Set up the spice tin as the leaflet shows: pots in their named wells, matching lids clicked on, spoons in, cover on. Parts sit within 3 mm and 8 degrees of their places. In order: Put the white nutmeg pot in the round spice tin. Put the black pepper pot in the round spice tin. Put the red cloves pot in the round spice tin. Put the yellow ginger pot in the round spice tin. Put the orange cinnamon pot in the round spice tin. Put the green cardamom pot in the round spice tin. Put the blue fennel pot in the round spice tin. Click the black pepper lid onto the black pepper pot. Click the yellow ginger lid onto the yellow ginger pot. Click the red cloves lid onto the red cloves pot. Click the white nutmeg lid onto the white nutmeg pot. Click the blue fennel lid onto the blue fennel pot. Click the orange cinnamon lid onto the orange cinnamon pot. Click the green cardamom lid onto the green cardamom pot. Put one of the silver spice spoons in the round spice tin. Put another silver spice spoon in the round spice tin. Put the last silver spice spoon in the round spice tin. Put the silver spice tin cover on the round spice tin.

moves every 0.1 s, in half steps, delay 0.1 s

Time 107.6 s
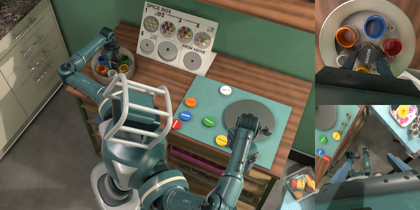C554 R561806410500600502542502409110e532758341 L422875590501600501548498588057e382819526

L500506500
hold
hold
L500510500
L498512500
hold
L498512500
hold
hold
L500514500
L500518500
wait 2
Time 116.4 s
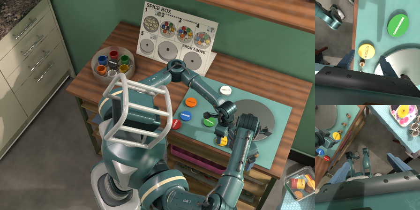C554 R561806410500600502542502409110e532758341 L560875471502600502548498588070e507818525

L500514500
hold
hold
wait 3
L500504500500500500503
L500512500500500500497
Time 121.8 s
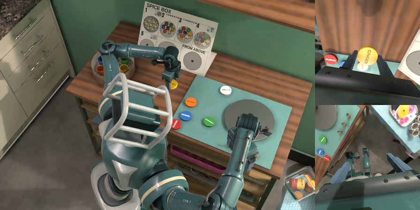C554 R561806410500600502542502409110e532758341 L500863543502600501548498588057e428816555

L424500567
L422498561e428508469
L420498558e432508467
Re498502502 L415500550e433508462
L413502546e435504458
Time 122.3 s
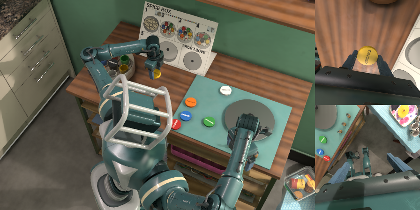C554 R561806410500600502542502409110e532759341 L479862560502600501548498588057e407817547

L409502546e439504456
Re500498500 L409502546e445506456
L409504546e453506457
L411508546e457504461
L419506542e468502466
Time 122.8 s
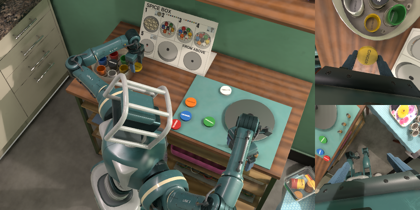C554 R561805410500600502542502409110e532758341 L454863573502600501548498588057e391818536

L426504537e476504474
L442510530
L457518523
L477520514
L492518505
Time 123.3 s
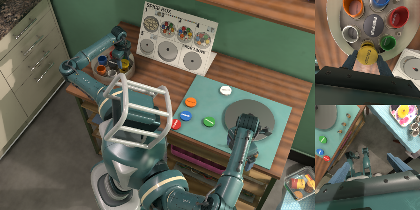C554 R561806410500600502542502409110e532758341 L438867581502600501548498588057e384818529

L498512500
hold
hold
hold
L502504500
L502510500
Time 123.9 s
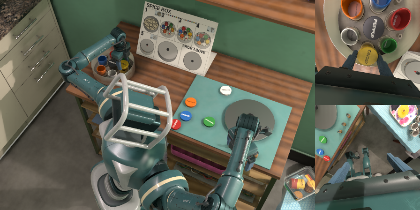C554 R561806410500600502542502409110e532758341 L438869581502600501548498588057e384818528

L502514498
L500514498
L500514500
L500512500
L502510500
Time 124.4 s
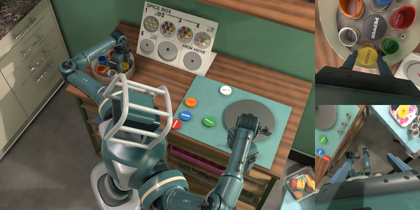C554 R561806410500600502542502409110e532758341 L438872581502600501548498588057e384818528

L500510500
L500510500
L500510500
L500510500
L500510500
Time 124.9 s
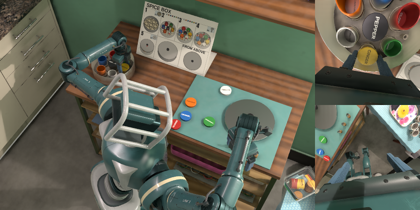C554 R561806410500600502542502409110e532758341 L438875581502600501548498588057e384818528

L500512500
L500514500
L500516500
L500518500e500508500
hold
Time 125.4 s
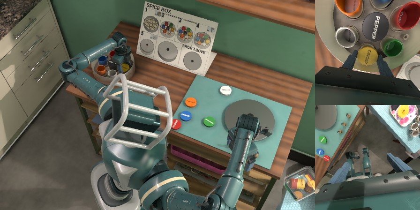C554 R561806409500600502542502409110e532759341 L438876581502600502548498588057e384818528

hold
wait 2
L500508500
L498502500
L498492500
L498480500
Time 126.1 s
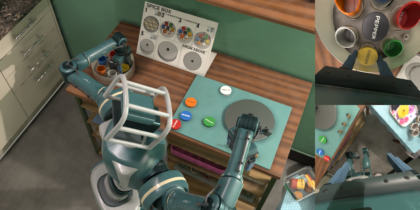C554 R561806410500600502542502409110e532759341 L438876581502600501548498588057e384819528

L500478500
L502484500
hold
hold
hold
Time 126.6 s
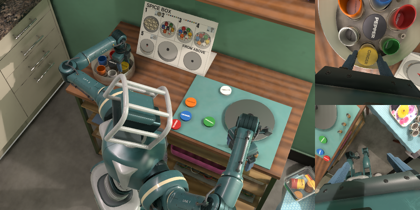C554 R561806410500600502542502409110e532759341 L438872581502600501548498588057e384818528

L500504500
L500508500
L500512500
L500512500
L500512500
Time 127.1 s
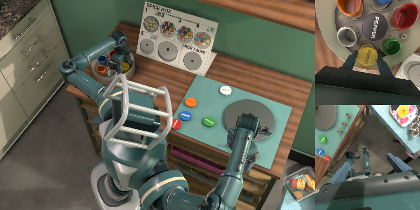C554 R561806410500600502542502409110e532759341 L438874581502600501548498588057e384818528

L500510502
L500508500
L500508500
hold
L500504500
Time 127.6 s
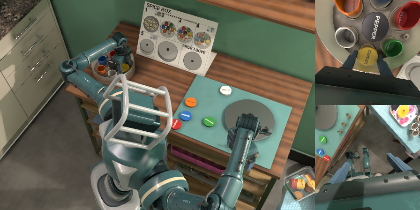C554 R561806410500600502542502409110e532759341 L438876581502600502548498588057e384818528

hold
hold
L500504500500500500514
L500504500500500500506
hold
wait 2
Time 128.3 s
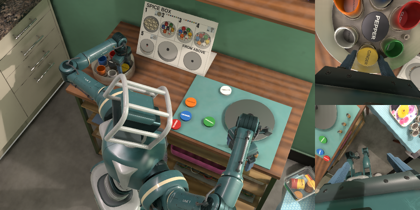C554 R561806410500600502542502409110e532759341 L438876581502600502548498588063e384818528

hold
L500492500
L500482498
L500468498e500504500
L504456498500502500504e502506502
L523456490500508500500
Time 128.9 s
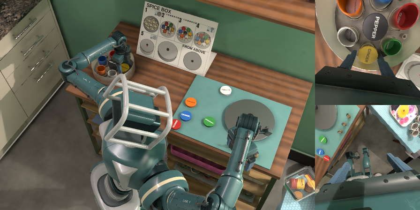C554 R561806410500600502542502409110e532759341 L438872581502600502548498588063e384818528

L547464479500518500500
L570476465498526502500
L581486458498532500500
L585494454500534500500
L581498450500532500500e536502534
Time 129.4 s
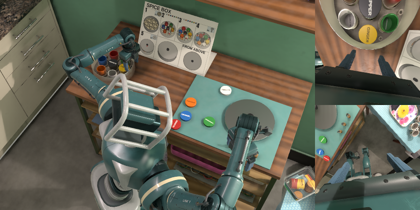C554 R561806410500600502542502409110e532759341 L454864573502600501566498575067e390817536

L578500443500532500500e538504534
L574502437500530500500
L570502431500528498500
L565504429498528498500
L559506426498526500500
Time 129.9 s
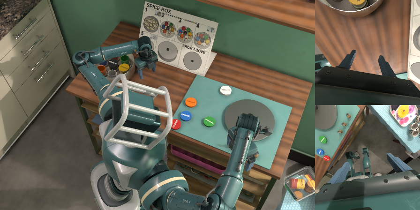C554 R561806410500600502542502409110e532759341 L472864558502600501583498556067e399817543

L555508422500524500505
L551510418500524500500
L547512417498524500497
L544512415498522500500
L540512413500520498500e568496526
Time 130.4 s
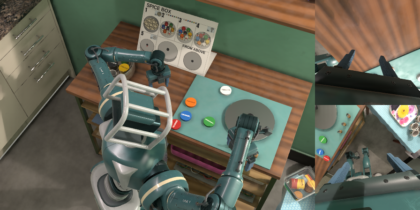C554 R561806410500600502542502409110e532759341 L487866536501600500594499535071e413817551

Re502496498 L538514411500520498500e576494523
L538514411498520500500e588496520
L538516411498520500500e601500517
L538516411500520500500e607502511
L535512418500518500504e606502503
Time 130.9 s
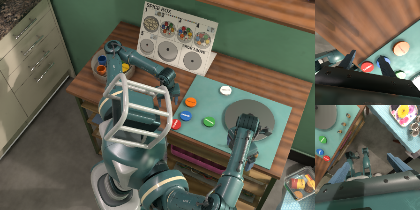C554 R561806410500600502542502409110e532758341 L497870512502600500599499517068e436816557

L531510426498516500500
L524516444498512498500
L516524463500510498500
L509524481
L504520494
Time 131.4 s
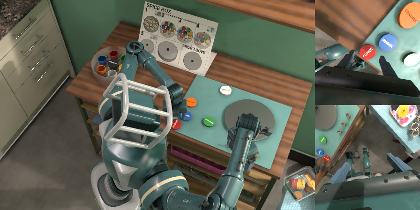C554 R561806410500600502542502409110e532758341 L505875494502600500600498502072e461819555

hold
L500504502500500500503
L500500502
L500500500500500500496
hold
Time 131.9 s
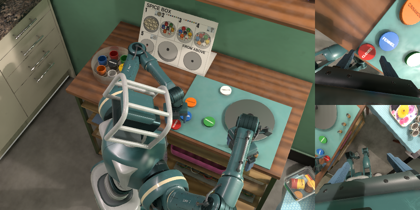C554 R561806410500600502542502409110e532758341 L505877494502600499600498502075e461819555

hold
hold
L498506500
L498514500500500500497
L498524502500500500507
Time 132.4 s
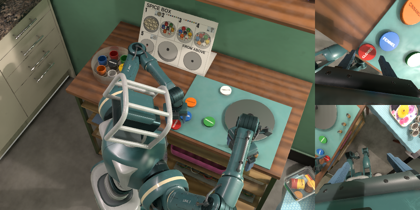C554 R561806410500600502542502409110e532758341 L505879494502600499600498502067e460820555

L500530502
L500526500
L500518500
hold
L500502500
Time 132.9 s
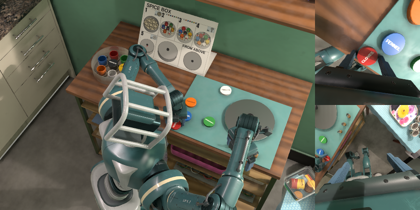C554 R561806410500600502542502409110e532758341 L505884494502600499600498502067e460823555

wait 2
L500500500500500500460
L500500500500500500460
L500500500500500500460
L500500500500500500460
L500500500500500500490
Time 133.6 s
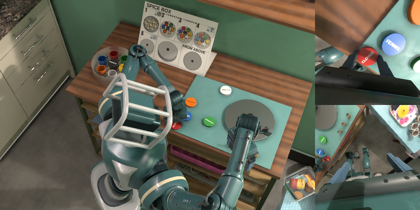C554 R561806410500600502542502409110e532758341 L505884494502600499600498502057e460823555

L500500500500500500490
L500500500500500500490
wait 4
L502492500
L502482500
L500464500
L498450502
L498436506e494464504
L497432516
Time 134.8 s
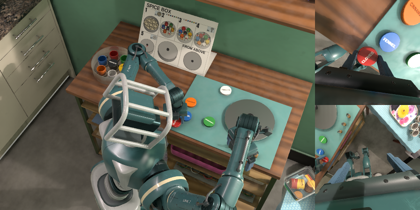C554 R561806410500600502542502409110e532758341 L505877495502600499600498502057e460820555

L489448547
L481470579
L478486596
L479492600
L479492600
